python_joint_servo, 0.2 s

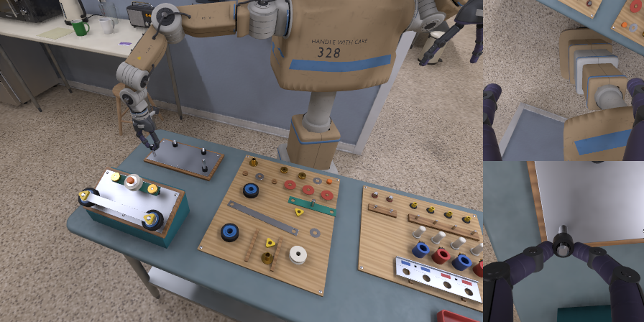R joints 77 98 -120 66 -50 17 9, 105 -718 953, 0 0 -100, 57 82 0, 15, tips 0 -17 146, 0 15 147. L joints 148 27 -102 114 -84 53 -96, 282 200 1341, 0 0 -100, 0 -100 0, 126, tips 0 75 146, 0 -74 147. Torso joints 667. Base. Camera 915 -449 1653, -70 8 -71, 11 99 0
right.servo_j([1.340, 1.703, -2.086, 1.156, -0.880, 0.302, 0.164])
right.gripper.move(0.015)
right.move_thumb(0.000, -0.017, 0.146)
right.move_index(0.000, 0.015, 0.147)
left.servo_j([2.586, 0.478, -1.783, 1.987, -1.472, 0.925, -1.682])
left.gripper.move(0.126)
left.move_thumb(0.000, 0.075, 0.146)
left.move_index(0.000, -0.074, 0.147)
torso.move(0.667)
base.move(0.000, 0.000, 0.000)

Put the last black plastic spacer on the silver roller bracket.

right.servo_j([1.332, 1.690, -2.112, 1.150, -0.846, 0.314, 0.182])
right.gripper.move(0.001)
right.move_thumb(0.000, -0.011, 0.144)
right.move_index(0.000, 0.007, 0.144)
